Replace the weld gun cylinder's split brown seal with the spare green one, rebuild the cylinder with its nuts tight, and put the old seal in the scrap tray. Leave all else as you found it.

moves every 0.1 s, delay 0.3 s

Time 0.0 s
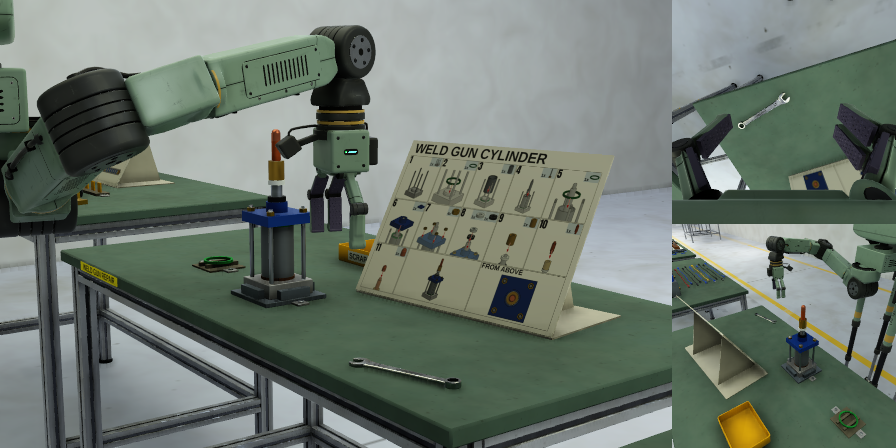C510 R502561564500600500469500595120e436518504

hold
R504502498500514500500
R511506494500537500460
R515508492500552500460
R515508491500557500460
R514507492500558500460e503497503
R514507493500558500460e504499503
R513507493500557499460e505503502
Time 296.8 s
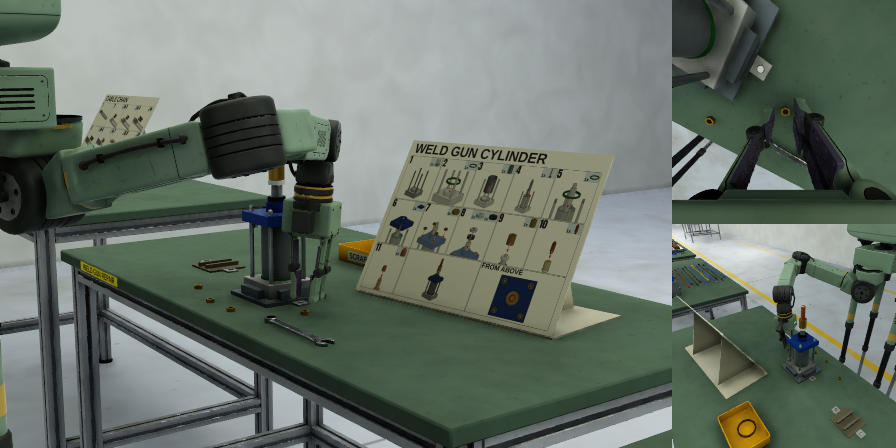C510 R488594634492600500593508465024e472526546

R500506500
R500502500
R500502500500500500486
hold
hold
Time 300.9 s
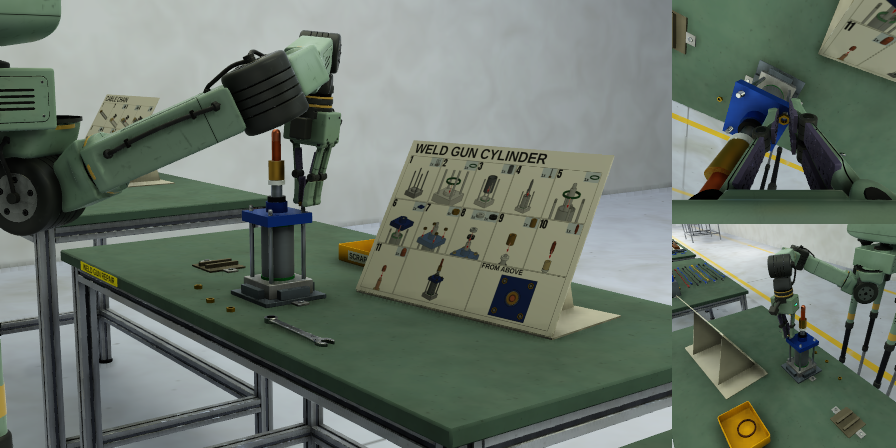C510 R487560663490599502586510450013e477513574

hold
R500501500500503500500
R501501499498522501500e499498499
R502501498495544503500e500500499
R502501497493557504500e500500499
R502501497493557504500e500501498
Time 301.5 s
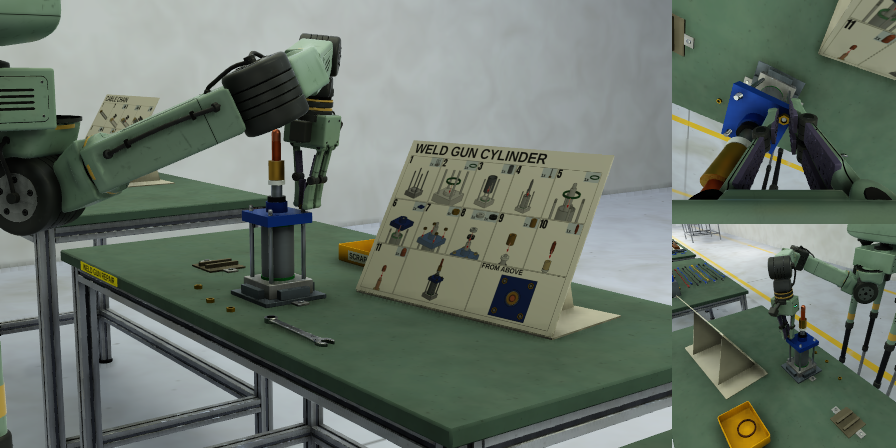C510 R488561663490599502584510446013e477513574

R501499498495538503500
R500498499
R500497500499503500500
hold
hold
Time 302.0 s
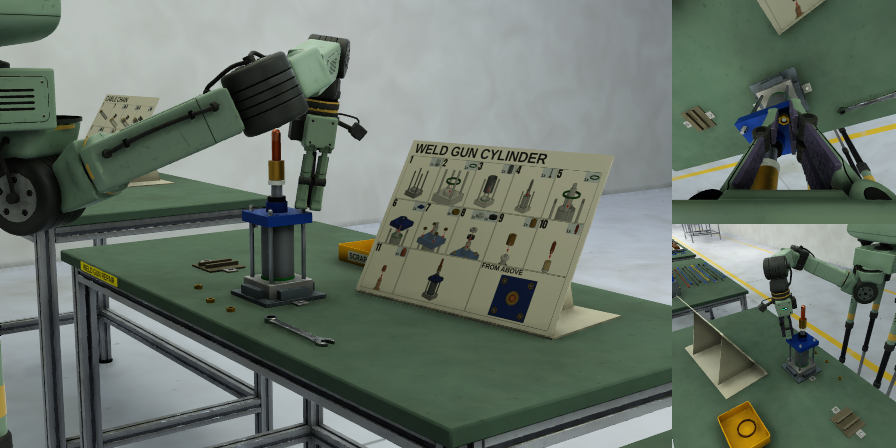C510 R488561662485599503517505402013e477513573

hold
R500500499497524501500e500501498
R500502497494548501500e500501497
R499502497492558502500e501504497
R499502497491555502510e499498498
R499502499494535501506
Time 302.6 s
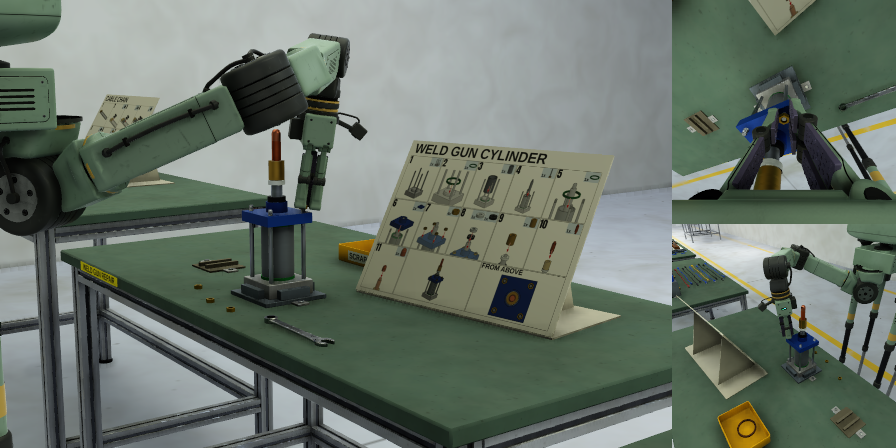C510 R488561662486599503503503400013e477513573

R499501500498513500500
R500500500
R501500500501496500500
R501500501503475500500
R501500502507453499500
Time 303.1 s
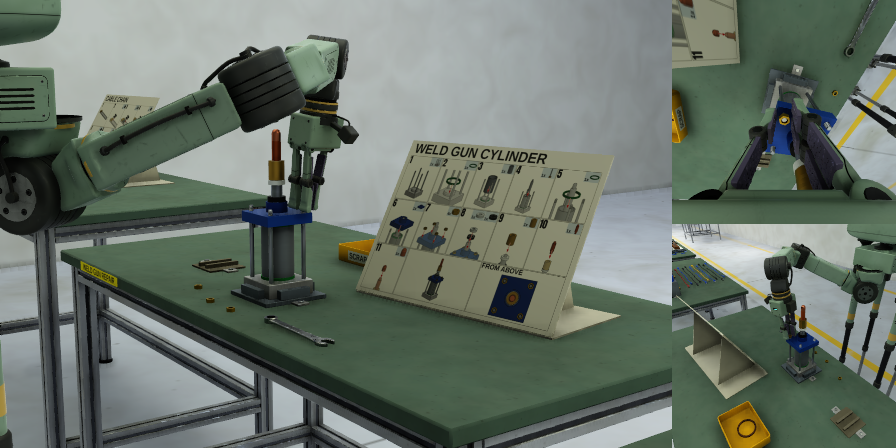C510 R488561661486599503436493424019e476511572

R501500503508441498500
R500500503509439498500
R498500503509439498500
R499500503509439498500e504511504
R498500503509438498500e502505504
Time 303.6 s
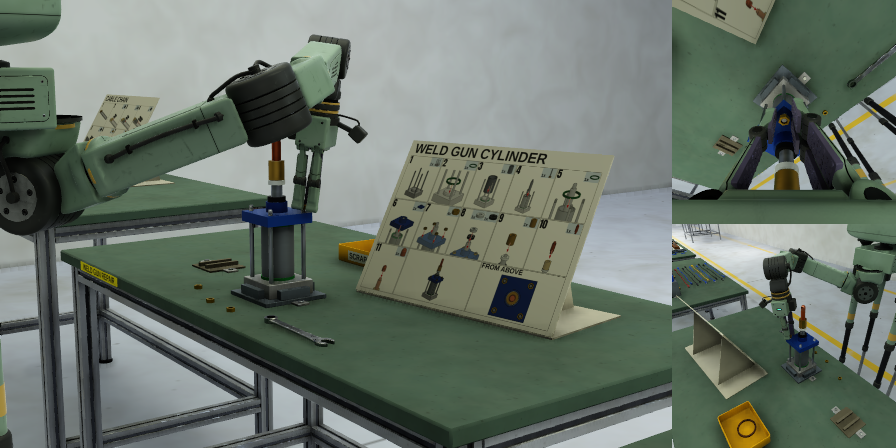C510 R489561662486599503486501401019e479518573

R497500502508438498500e500499503
R497500501508440498500e501502503
R497499501509440499500e500499501
R497499500509439499500e499497499
R497500499509438498500e499497498
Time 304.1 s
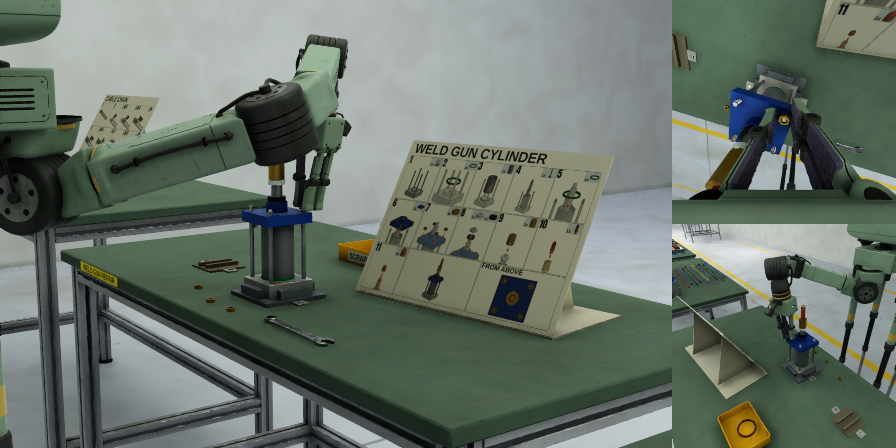C510 R488561663486599503583513445019e481523575

R497500499509439498500e500501498
R498500499508444499491e500501499
R499500499505463499500
R500500499502487500500
hold
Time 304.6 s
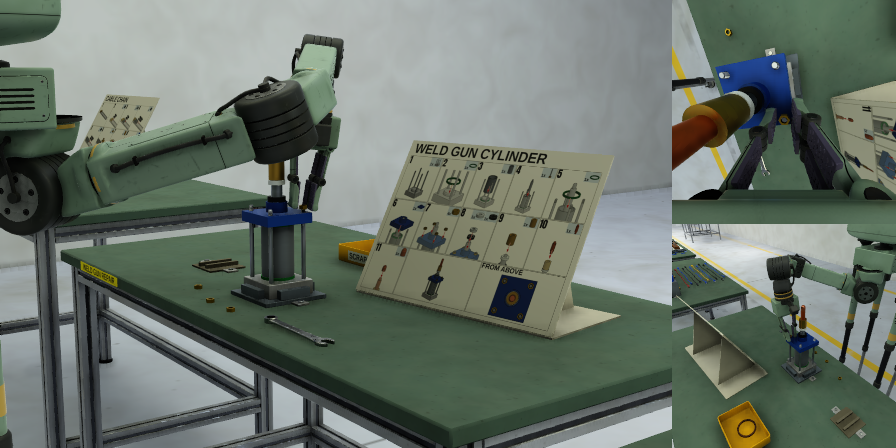C510 R486561663486599503585511551019e481523575

R500500500499504500500
R501500501496525501497
R502500501493547501497
R502500501492558501505
R503500501491560501500e490474498
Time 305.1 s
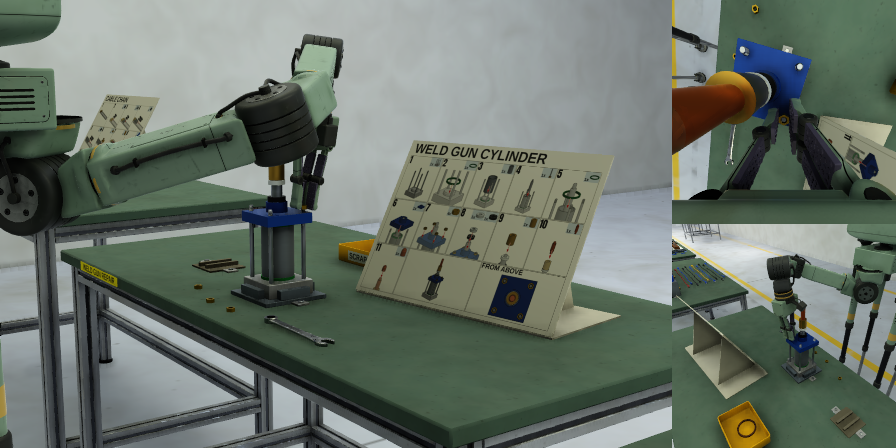C510 R486561663486599503566507575013e481523575

R503500500491561502500e494484500
R503500499491560502500e497492500
R503500499491561502500e500500499
R502500498491560501500e499499499
R502500498491561501500e499499498
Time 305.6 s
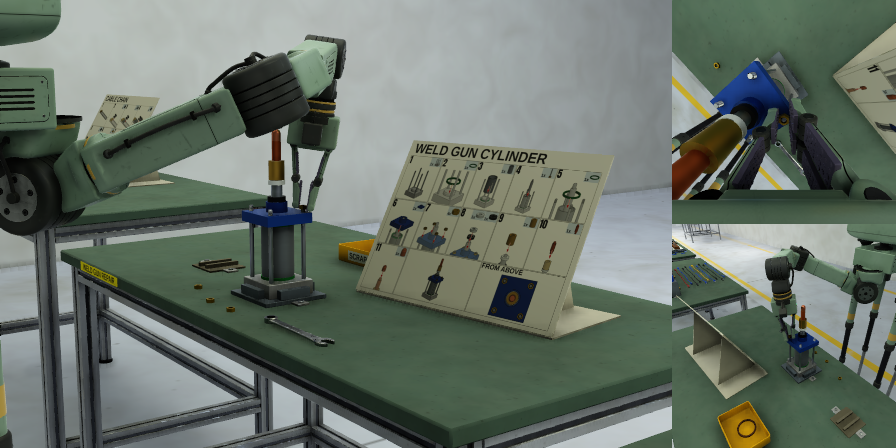C510 R487561663486599503598515485013e477513574

R502500497491560502500e500500498
R501500497491561502500e500500498
R500500497491561501500e500501497
R500500497491561501500e499500497
R499500497492556502500e499500498
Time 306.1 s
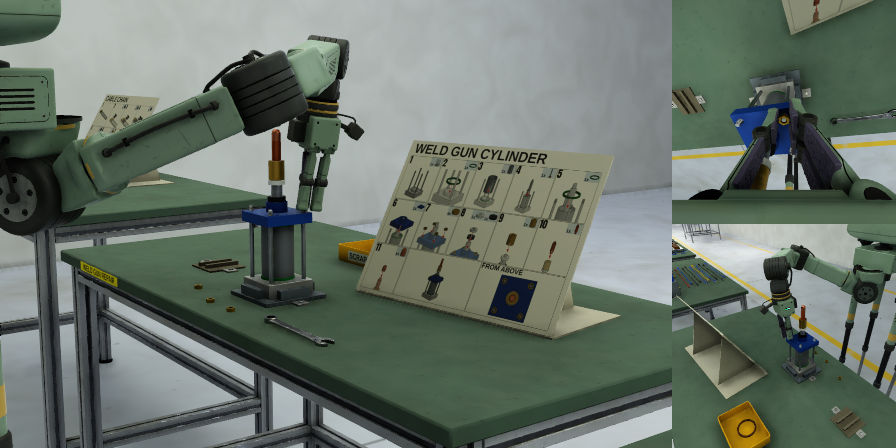C510 R488561662485599503528507404013e477513573

R500500498494537502500
hold
R500500500499502500500
hold
hold
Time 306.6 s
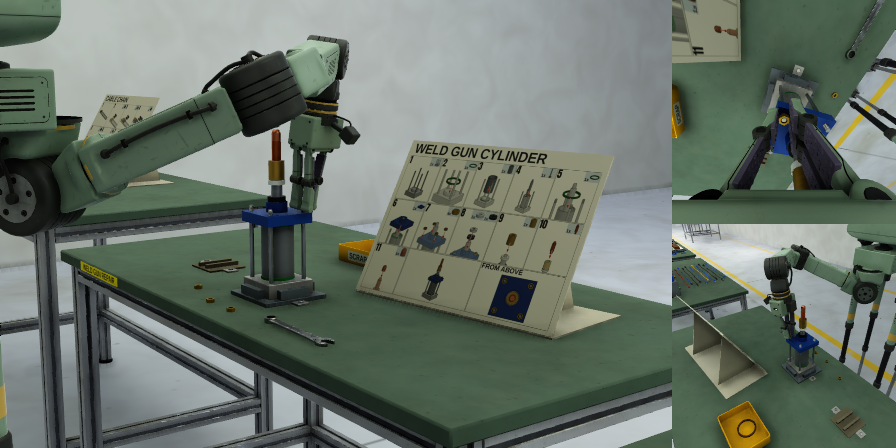C510 R488561661485599503437493423013e476513572

R500500500500500500510
R500500500500500500506
hold
hold
R500500500501496500500
R501500501504475499500
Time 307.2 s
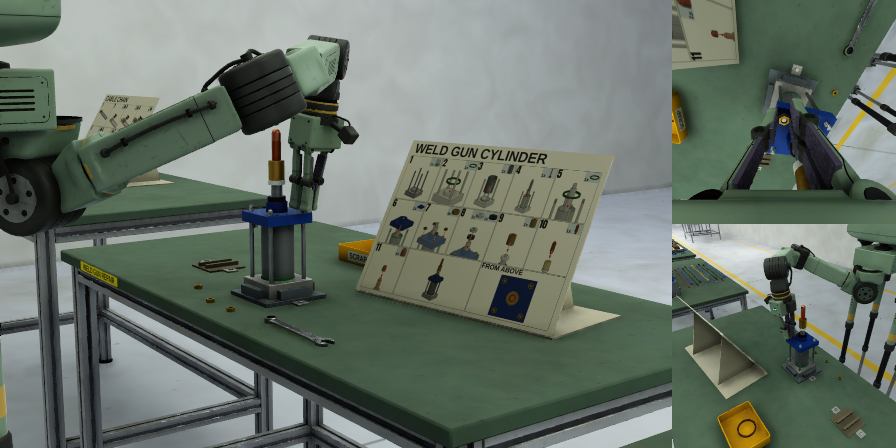C510 R488561661485599503436493424018e476512572

R501500502507453498500
R501501503508442498500
R500500503508440498500
R499500504509439499500
R499500503509439499500e504509505
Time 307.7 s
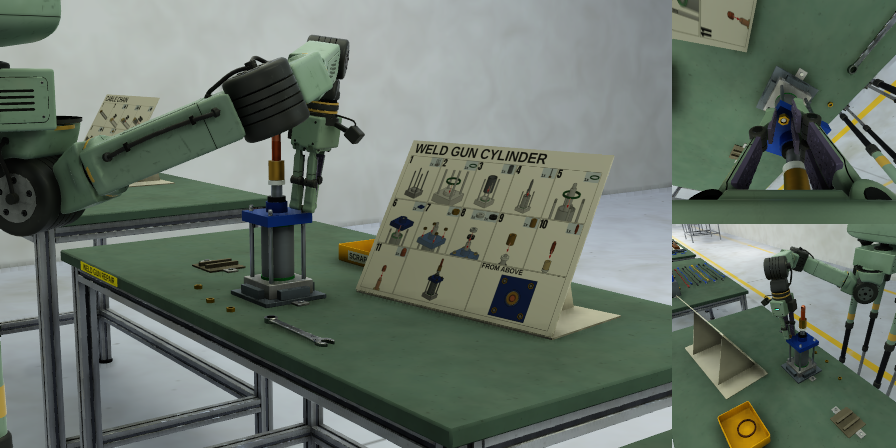C510 R488561661486599503466498406019e478516573

R498500503509439498500e501500503
R497499502509440498500e500498502
R497500502509438498500e499497501
R498500501509439498500e500500501
R497499500509439498500e500499501
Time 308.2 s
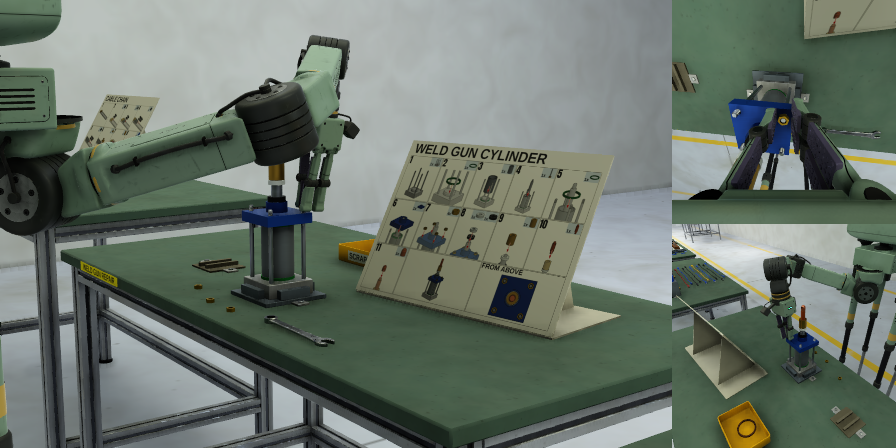C510 R488561663486599503568512427019e481523575

R496499499509439499500e501502500
R497500498508440498500e499498498
R498500498508444498491e500501499
R499500499505463499500
R500500500502486500500
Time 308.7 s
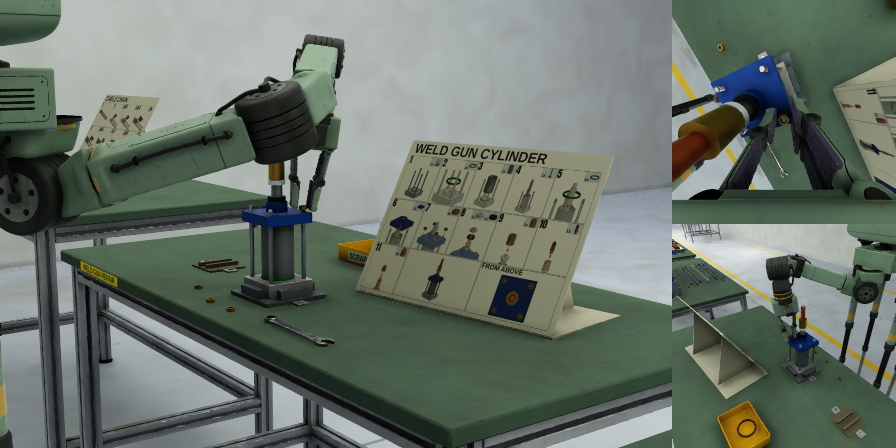C510 R486561663486599503594513532019e481523575

hold
R500500500499504500500
R501500501496525501497
R502501501493548502497
R502501501492559502506
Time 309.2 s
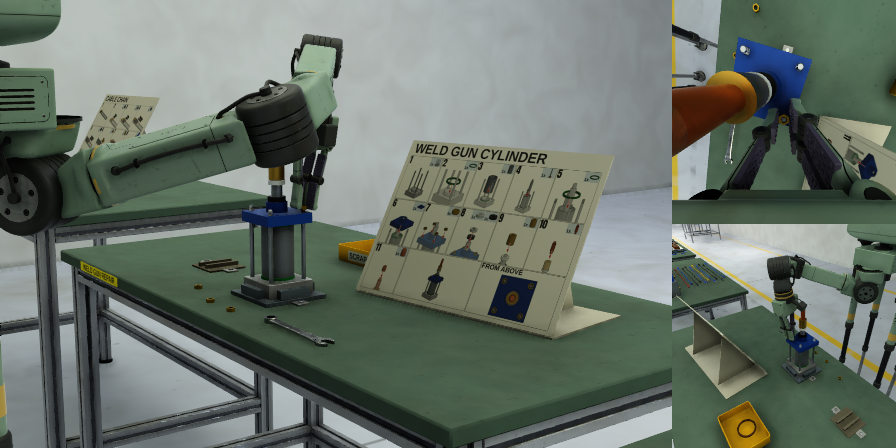C510 R486561663486599503564507577013e481524575

R503501501491559501500
R503501500491561501500
R503500500491561501500e495489499
R503500499491560501500e500500499
R503500498491560502500e500499499
